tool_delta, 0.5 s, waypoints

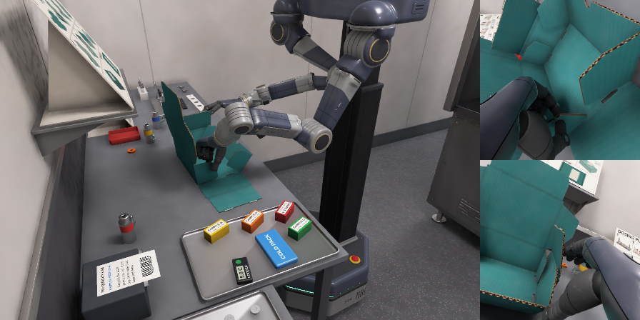R -110 490 1120, -53 72 -45, -74 -65 -17, 96, tips 15 -10 123, 21 104 125, 4 103 125, -12 104 121, -28 100 105. L -117 526 864, -31 94 -15, 44 0 -90, 0, tips 17 -37 106, 19 -51 107, 7 -45 63, -10 -43 56, -22 -42 51. Base. Camera 570, -2 50 87, 100 4 0

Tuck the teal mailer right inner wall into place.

R523527520505503491478t500515503i501490502m500494500r500492500l500497502 L506501510500501500501t502483490i504515488m500500500r500501500l501501501 B500500500
